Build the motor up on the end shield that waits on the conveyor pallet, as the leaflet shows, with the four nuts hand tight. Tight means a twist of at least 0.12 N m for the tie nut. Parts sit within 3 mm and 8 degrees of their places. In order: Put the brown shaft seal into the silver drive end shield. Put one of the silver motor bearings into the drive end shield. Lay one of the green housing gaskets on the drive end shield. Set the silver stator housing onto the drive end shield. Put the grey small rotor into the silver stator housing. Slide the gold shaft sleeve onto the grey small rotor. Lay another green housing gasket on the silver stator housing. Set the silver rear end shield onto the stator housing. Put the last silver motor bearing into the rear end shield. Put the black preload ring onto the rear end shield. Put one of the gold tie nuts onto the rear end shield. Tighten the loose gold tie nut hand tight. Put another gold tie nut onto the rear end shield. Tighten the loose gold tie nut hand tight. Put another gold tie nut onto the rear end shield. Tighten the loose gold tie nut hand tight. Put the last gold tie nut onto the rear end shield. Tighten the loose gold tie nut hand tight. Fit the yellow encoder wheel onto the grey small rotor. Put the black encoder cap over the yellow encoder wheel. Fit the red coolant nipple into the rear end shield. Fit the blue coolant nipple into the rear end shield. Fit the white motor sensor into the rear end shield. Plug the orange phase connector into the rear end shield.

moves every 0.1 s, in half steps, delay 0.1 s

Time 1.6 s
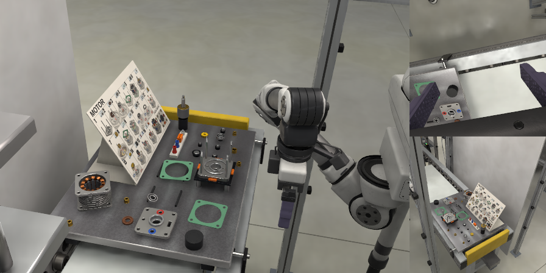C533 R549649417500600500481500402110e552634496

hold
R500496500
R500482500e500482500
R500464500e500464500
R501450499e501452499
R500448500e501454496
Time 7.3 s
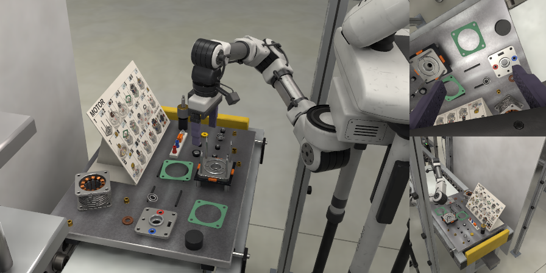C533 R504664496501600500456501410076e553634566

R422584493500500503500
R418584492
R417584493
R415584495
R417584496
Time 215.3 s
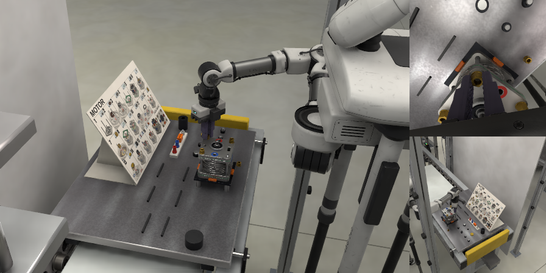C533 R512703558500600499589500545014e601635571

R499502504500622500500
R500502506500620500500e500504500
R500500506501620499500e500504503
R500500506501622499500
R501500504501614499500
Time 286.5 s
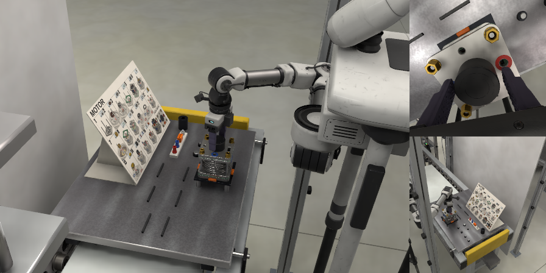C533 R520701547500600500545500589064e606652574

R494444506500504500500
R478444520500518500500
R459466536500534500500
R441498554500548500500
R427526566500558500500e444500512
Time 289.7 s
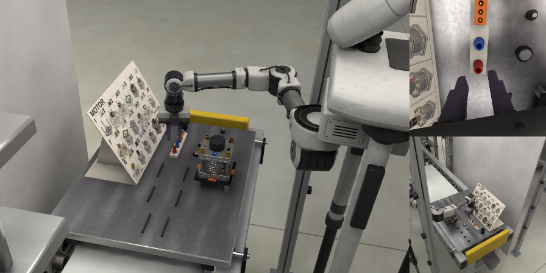C533 R483722581500600500600500506028e573657577

R501552501
R500558500
R500548500
R500526500
hold
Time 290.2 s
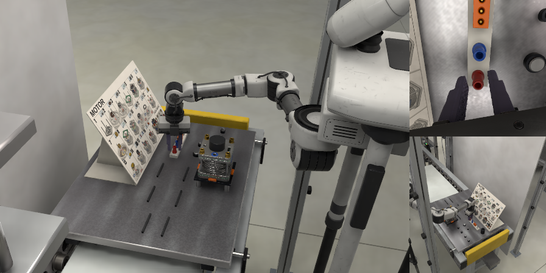C533 R483733581500600500600500506028e572662578

hold
R500500500
R500500500500500500472
hold
R501500499
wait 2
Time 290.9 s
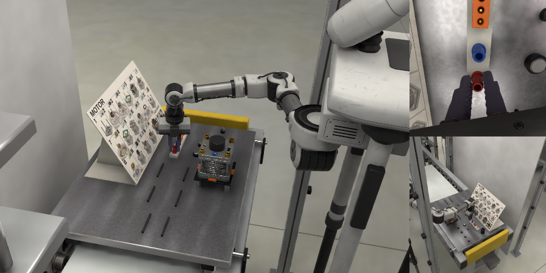C533 R483733581500600500600500506013e572662578

hold
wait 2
R503466497e503488500
R506432494501502499500e508474500
R514404489500504500500e516452498
R525396486500506500500e525442497
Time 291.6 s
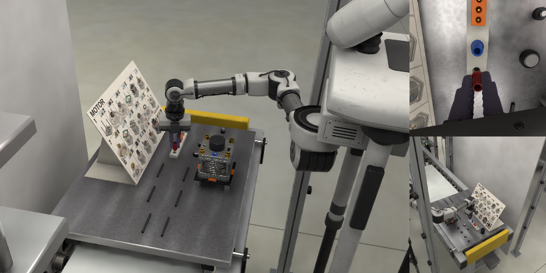C533 R484727580500600500600500506012e573660578

R541398479500508500500e541446495
R552402470500510500500
R563414461499512499500
R570424454499514499500
R579438449499514499500
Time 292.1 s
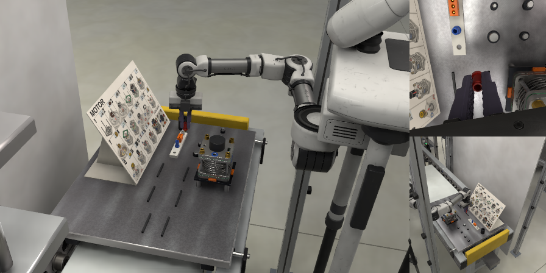C533 R496699572500600501600500497012e589643575

R586448447499516499500
R589460444499516499500
R584476446497516500500e579488477
R568502457497514500500e565504483
R545526471499510499500e542514491
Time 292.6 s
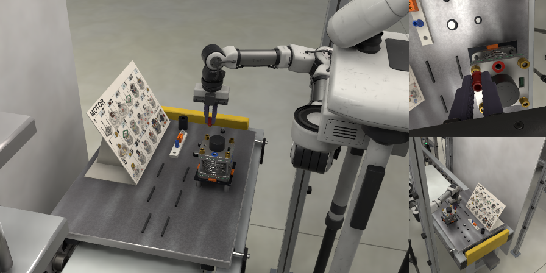C533 R518689559499600501599501483012e609638570

R523544486
R508548494
R501532499
R501512499
hold
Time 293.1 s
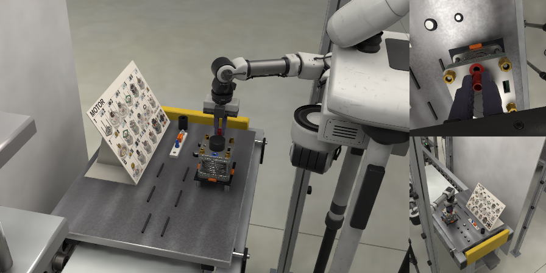C533 R522698556500600500598500480012e611642570

hold
R497514503
R496528504
R497530503
R499522501499500501500
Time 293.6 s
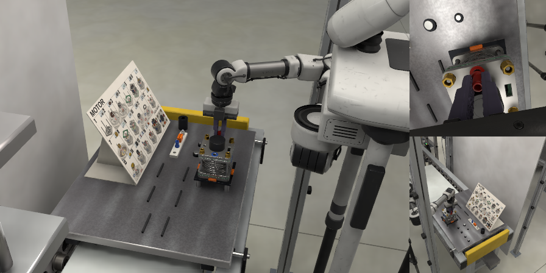C533 R522700556500600500598500480012e611643570

R500514500
R499512501500500500500
R499508501
R497504500
hold
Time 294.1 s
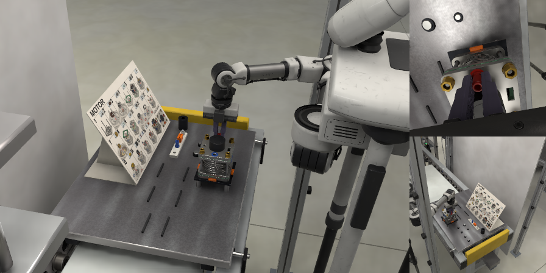C533 R522702556500600499598500480012e611644570

hold
R497502500500500500514
R499502501500500500511
hold
hold
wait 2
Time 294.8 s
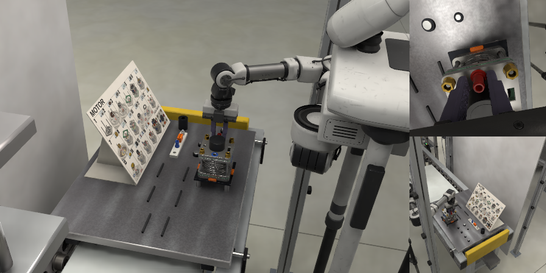C533 R522702556500600499598500480023e611644570

hold
hold
R499470499500500500505
R494442503
R480440517
R462460533
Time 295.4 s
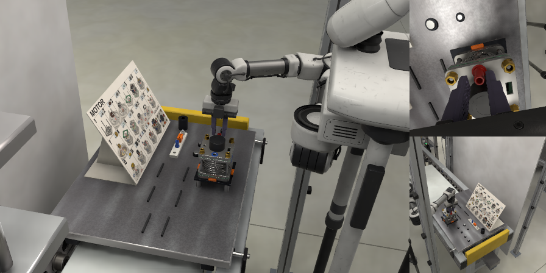C533 R521695557500600500598500480023e610640570

R441490554
R425518567
R423540570
R424554568e428538522
R425566567
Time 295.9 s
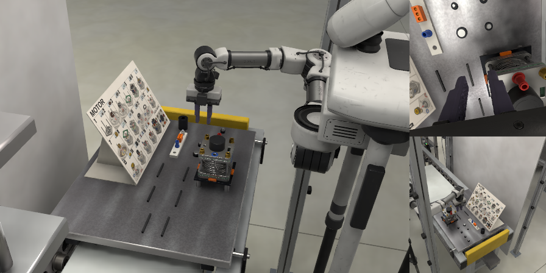C533 R506695570500600499598500480028e596641574

R428572564
R433576560
R440576553
R456570538
R472556523
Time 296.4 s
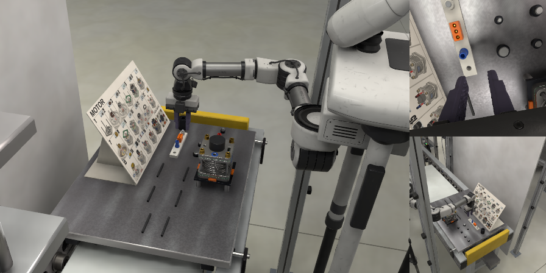C533 R487715587500600499598499480028e576654577

R487534510
hold
hold
hold
R501530504
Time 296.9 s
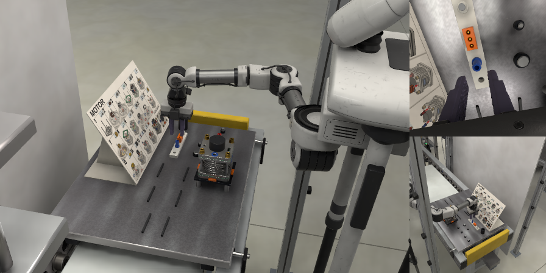C533 R485721589500600499598500480028e574656577

R501558507
R500564506
R499550501503500500500
R499526499
R499510499
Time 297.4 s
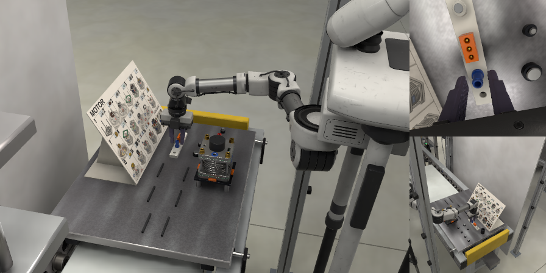C533 R485733590500600500598500480028e573662578

hold
R500500500
R500500500500500500472
hold
R501500499
R501500499499500501500
hold
